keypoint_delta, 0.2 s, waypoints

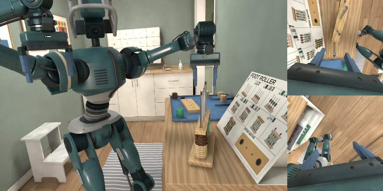R -276 63 563, 0 100 0, -67 0 -74, 110. L 239 161 773, 0 100 -2, -93 0 36, 62. Base. Camera 408, -2 25 97, 100 7 0

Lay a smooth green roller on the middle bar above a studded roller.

R500500500500500500500499500 L514498553497500490497500491
